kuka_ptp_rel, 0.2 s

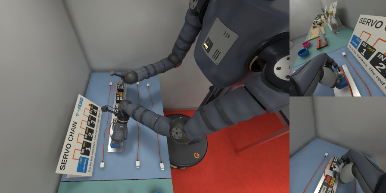R joints 7 6 -21 92 -35 -96 125, 490 -265 851, 40 -7 -92, -19 -98 -1, 6, tips 15 33 124, 15 62 126, 7 45 64, -10 42 57, -22 42 52. L joints 39 1 -72 53 0 -86 146, 571 83 794, 34 -6 -94, -18 -98 0, 5, tips 15 -32 123, 16 -62 124, 6 -43 70, -10 -41 62, -21 -40 56. Torso joints 839. Base. Camera 471 370 1560, -15 -57 -81, -98 22 2

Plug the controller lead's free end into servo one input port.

R: PTP_REL {A1 0.04, A2 -0.02, A3 -0.01, A4 -0.09, A5 0.00, A6 0.02, A7 0.01}
R: GRIP(0.0)
L: PTP_REL {A1 0.03, A2 -0.10, A3 -0.07, A4 -0.13, A5 -0.20, A6 0.01, A7 0.12}
L: GRIP(0.0)
L: SET_thumb({thumb_x 0.0, thumb_y 9.3, thumb_z 2.7})
L: SET_index({index_x -1.4, index_y -7.2, index_z 3.3})
L: SET_middle({middle_x 0.1, middle_y -0.2, middle_z -2.4})
L: SET_ring({ring_x 0.1, ring_y -0.5, ring_z -2.5})
L: SET_little({little_x -0.4, little_y 0.1, little_z -1.1})
